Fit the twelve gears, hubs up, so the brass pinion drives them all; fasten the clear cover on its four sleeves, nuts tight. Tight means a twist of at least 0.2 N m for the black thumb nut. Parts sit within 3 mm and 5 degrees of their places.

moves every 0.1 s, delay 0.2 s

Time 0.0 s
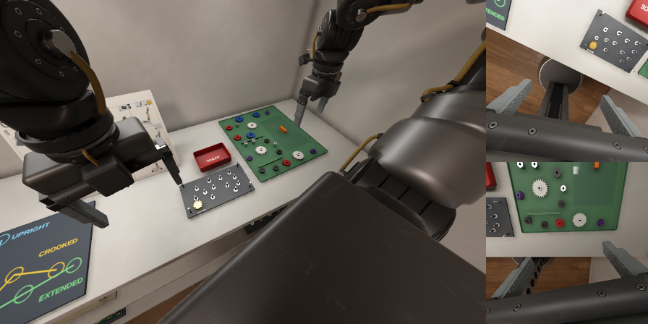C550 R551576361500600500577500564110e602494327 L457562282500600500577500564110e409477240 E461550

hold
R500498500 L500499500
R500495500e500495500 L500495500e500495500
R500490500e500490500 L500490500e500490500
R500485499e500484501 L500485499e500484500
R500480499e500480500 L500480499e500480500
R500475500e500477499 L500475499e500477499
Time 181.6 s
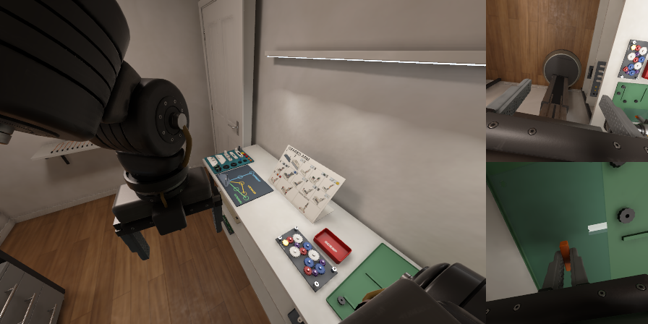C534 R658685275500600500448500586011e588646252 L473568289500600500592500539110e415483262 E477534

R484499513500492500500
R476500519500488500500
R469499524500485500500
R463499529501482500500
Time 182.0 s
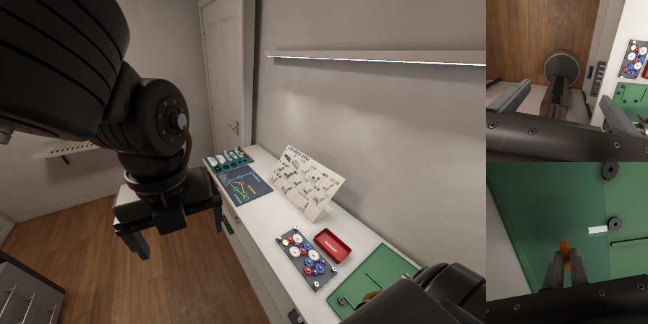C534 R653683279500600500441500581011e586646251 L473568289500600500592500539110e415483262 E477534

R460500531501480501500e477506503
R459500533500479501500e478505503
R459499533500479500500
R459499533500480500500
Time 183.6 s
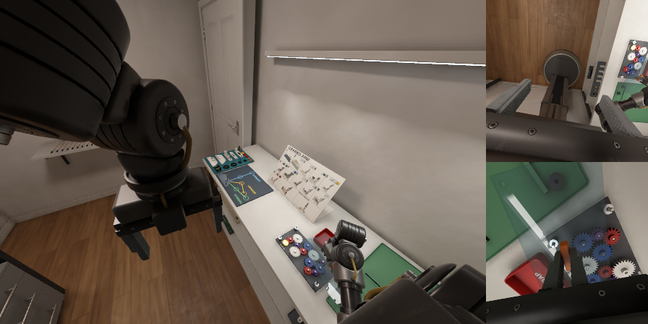C534 R590683329500600500401500484011e566651259 L473568289500600500592500539110e415483262 E477534

R469499524500484501500
R476500519500488501500
R483501514500492500500
R491502508501495500500
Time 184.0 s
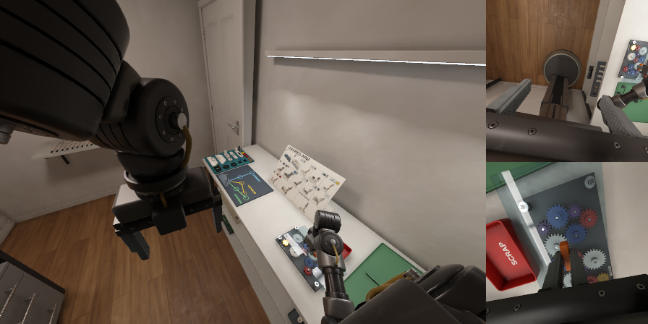C534 R576683341500600500409500459011e563651268 L473568289500600500592500539110e415483262 E477534

R496503503
hold
hold
hold
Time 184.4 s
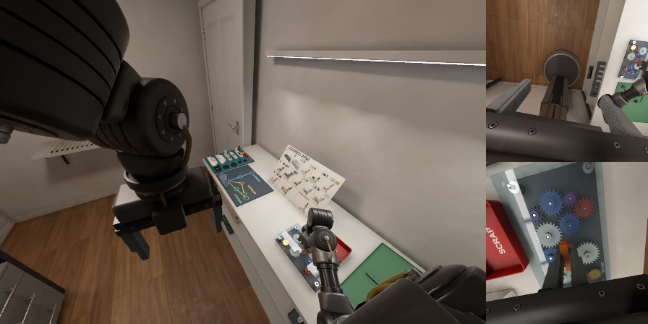C534 R571684345500600500413500451011e561650271 L473568289500600500592500539110e415483262 E477534

R499500500
R499501500
hold
R499501499
R499501500
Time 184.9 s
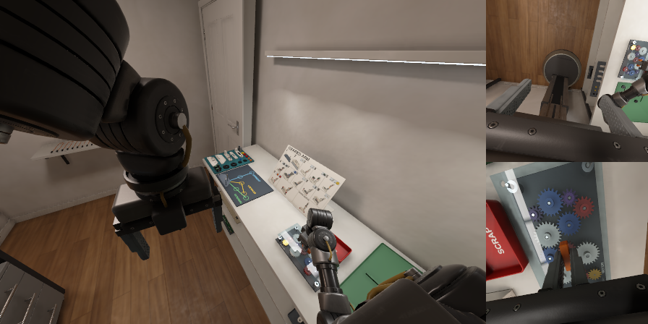C534 R570685345500600500413500451011e561650271 L473568289500600500592500539110e415483262 E477534

R500502500
R500504500
R500506499
R500507500
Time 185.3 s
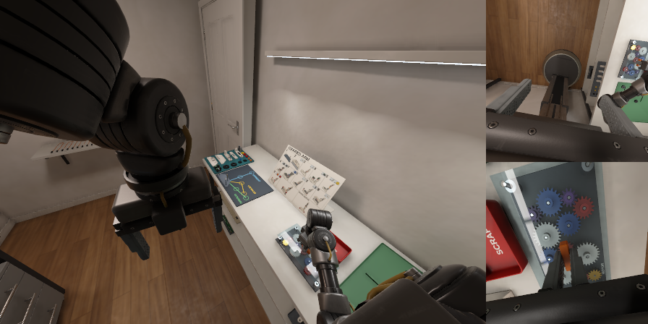C534 R570686345500600500413500451011e561650271 L473568289500600500592500539110e415483262 E477534

R500507500
R500505500
R500503499
hold
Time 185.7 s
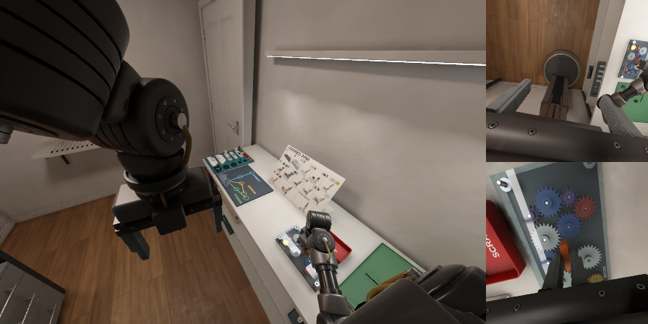C534 R570688345500600500413500451011e561651270 L473568289500600500592500539110e415483262 E477534

hold
hold
R500500500500500500510
R500500500500500500508
hold
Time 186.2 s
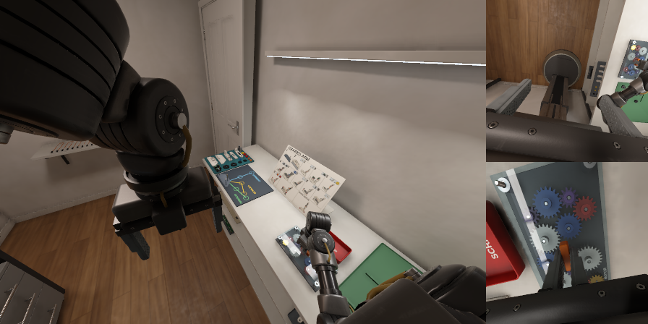C534 R570689345500600500413500451011e561651270 L473568289500600500592500539110e415483262 E477534

hold
R500498500
R500494500
R500490500
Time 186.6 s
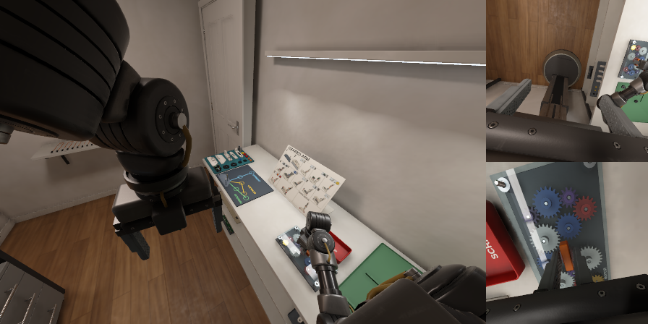C534 R570689345500600500413500451019e561651270 L473568289500600500592500539110e415483262 E477534

R501487499
R504488495499498500500
R509492489500496500500
R515498480500494500516
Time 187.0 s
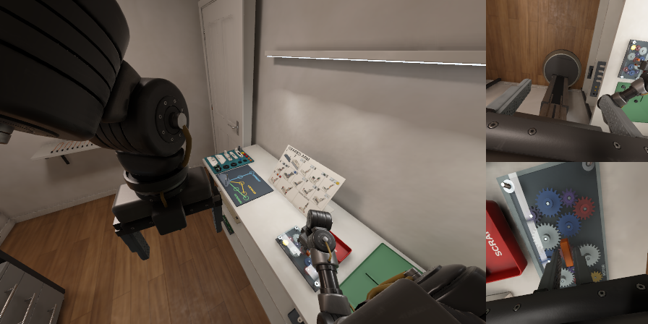C534 R570686345500600500413500451019e561650270 L473568289500600500592500539110e415483262 E477534

R521500472500491500500
R527500465500488500500
R532500458500486500500
R536500454500485500500
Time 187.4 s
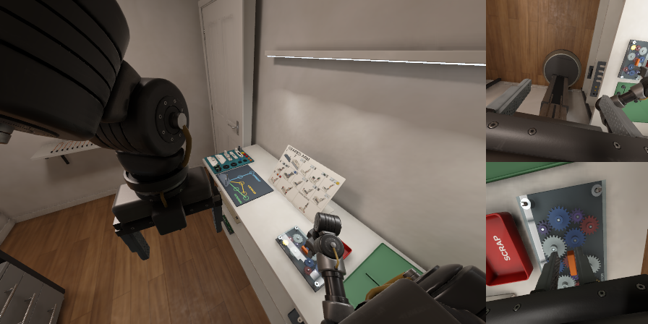C534 R576684338500600500417500444032e561651265 L473568289500600500592500539110e415483262 E477534

R537500453499484500500e489499473
R537500453499484499500e489499478
R537500453500484499500e490499481
R537500453500484500500e493499484
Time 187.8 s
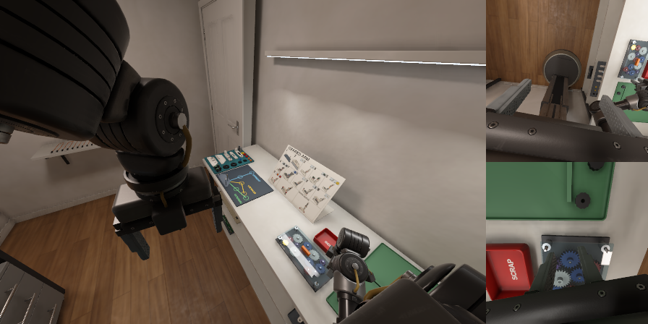C534 R590684320499600501431500428035e558651253 L473568289500600500592500539110e415483262 E477534

R537500452499484500500e495498489
R536501454499484499500
R534502458499485499500
R528506464499488499500
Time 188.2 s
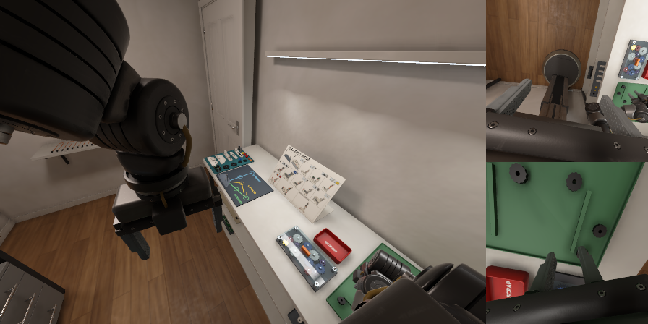C534 R603684303499600501446500416035e554651247 L473568289500600500592500539110e415483262 E477534

R523512471500491500500
R516515480500493500500
R509513489
R504508496499498499500
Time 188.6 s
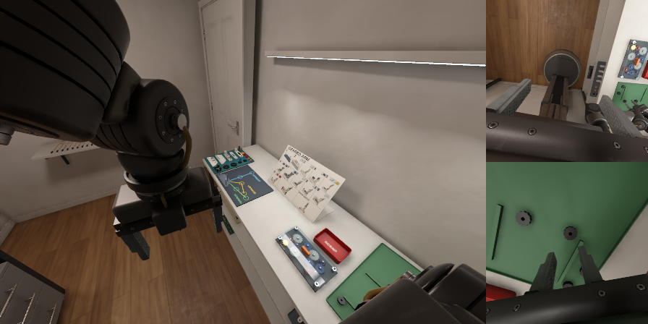C534 R616686287500600500463500407035e553651246 L473568289500600500592500539110e415483263 E477534

R501504498
hold
hold
hold
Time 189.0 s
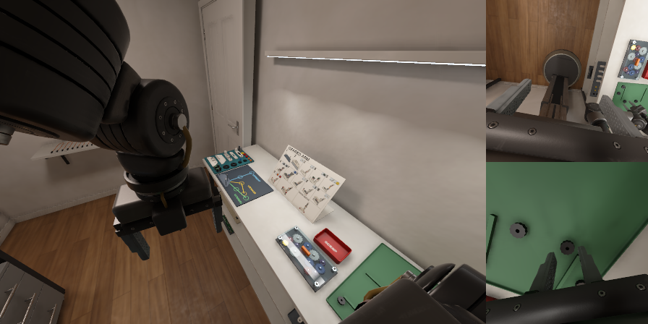C534 R619690283500600500469500405035e553651247 L473568289500600500592500539110e415483262 E477534

R500502501500498500500
R500504501500496500500
R500508500500494500500
R500511499500492500500
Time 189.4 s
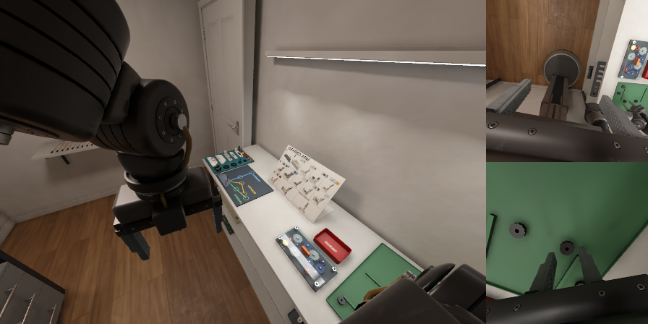C534 R619690283500600500469500405035e553651247 L473568289500600500592500539110e415483262 E477534

R500513499500493500500
R500513500500495500500
R500511500
R500506500
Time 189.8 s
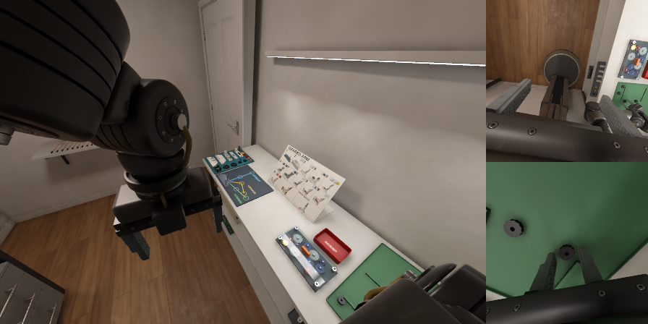C534 R619695283500600500479500402035e551651248 L473568289500600500592500539110e415483262 E477534

R500503500
hold
hold
R500499500500500500465
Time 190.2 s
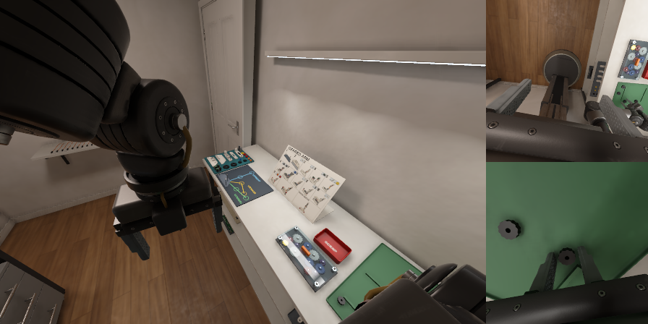C534 R619698283500600500480500402035e551651248 L473568289500600500592500539110e415483262 E477534

hold
hold
R500500500
hold
hold
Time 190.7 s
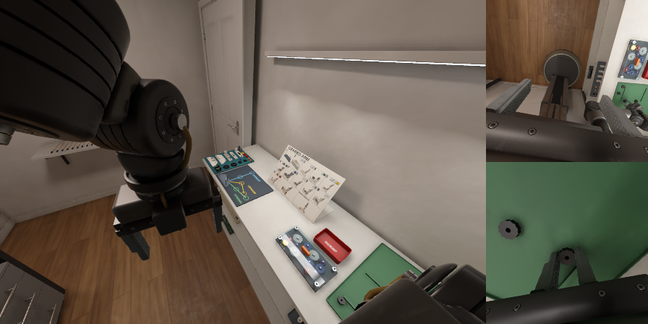C534 R619698283500600500480500402025e551651248 L473568289500600500592500539110e415483262 E477534

hold
R500497500
R500492500
R500484500
R500479500
R498475501500499500500
R496476504500498500500
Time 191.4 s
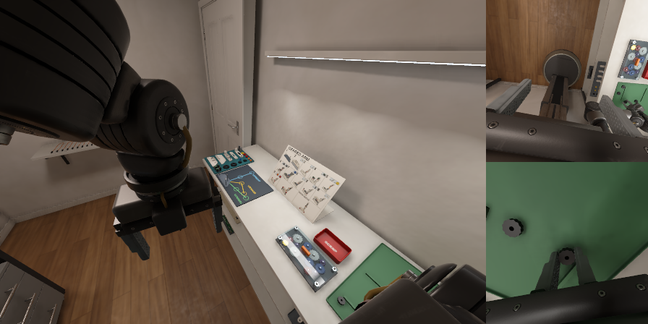C534 R619696283500600500480500402024e551651248 L473568289500600500592500539110e415483262 E477534

R490481510500495501500
R484488518500492501500
R476494526500488500500
R469498533500485500500
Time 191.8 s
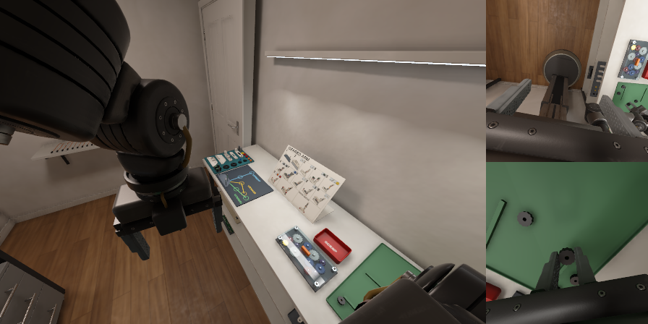C534 R618685285500600500484500401024e553651246 L473568289500600500592500539110e415483263 E477534

R464500539501482500500
R461500542501481501500
R459500544501480501500e494501512
R459500545500479501500e496502516
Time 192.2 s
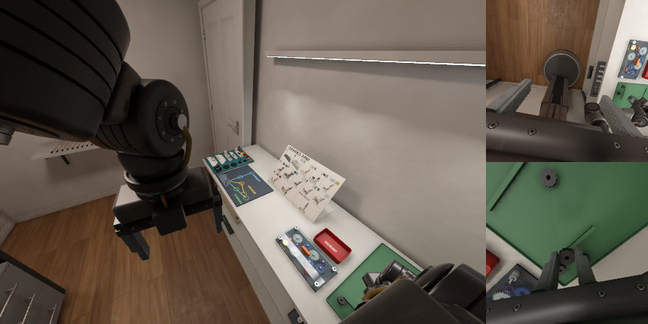C534 R608684295501600499500499400024e551651246 L473568289500600500592500539110e415483262 E477534

R459500545500479500500
R459500545501480500500
R459500545501480501500
R458499545501480501500
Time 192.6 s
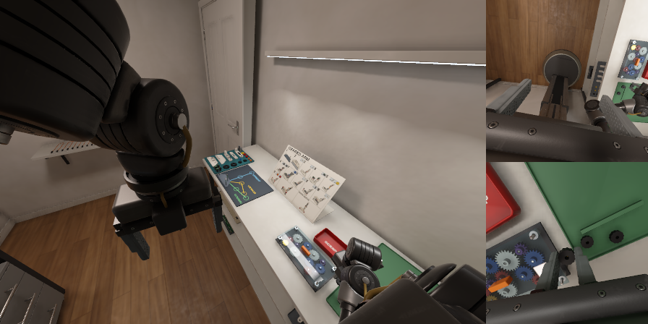C534 R589684315501600499532499405024e551651252 L473568289500600500592500539110e415483262 E477534

R458499545500479501500
R458500545500479501500
R459500545500480501500
R460500544501480500500
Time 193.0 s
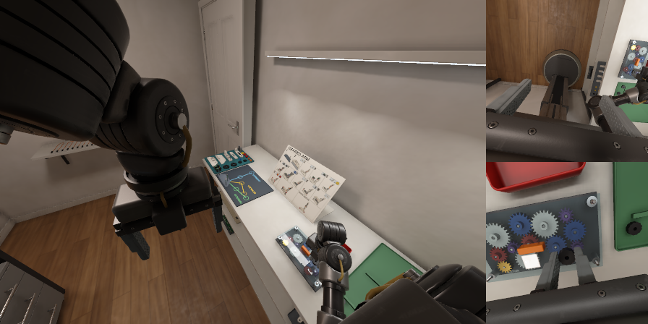C534 R575684331501600500554500416024e551651262 L473568289500600500592500539110e415483262 E477534

R461499543501481500500
R463499540501481501500
R469499534500484501500
R476500526500488501500
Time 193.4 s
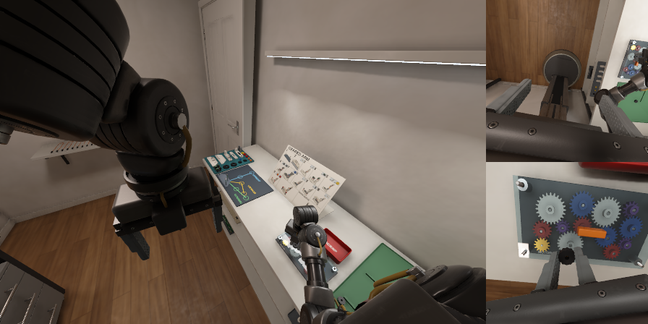C534 R556684350501600500578499437024e551649276 L473568289500600500592500539110e415483262 E477534

R484502518501492500500
R490505510501495500500
R496506505
R499506501
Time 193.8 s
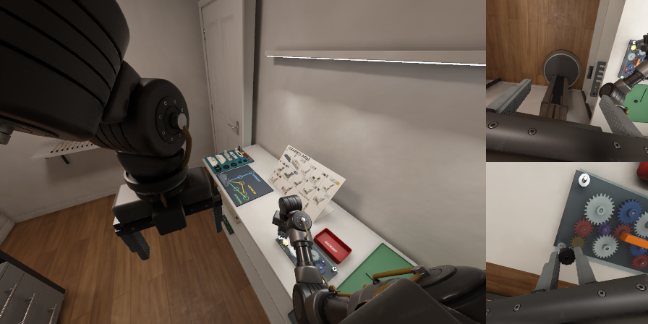C534 R546684362500600500588500452024e549646287 L473568289500600500592500539110e415483262 E477534

R500504500
hold
R500500500
hold
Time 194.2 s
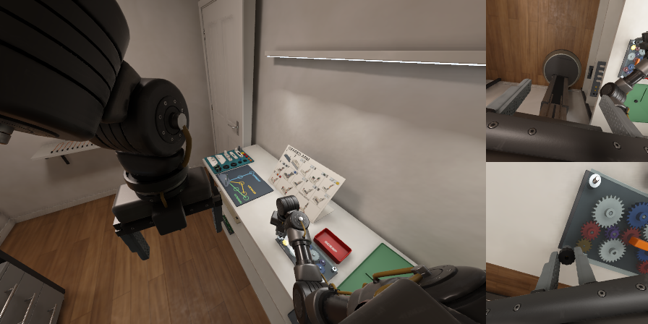C534 R545686363500600500589500454024e549646287 L473568289500600500592500539110e415483262 E477534

hold
R500501499
R500502499
R500503499
R500503500
R500504500
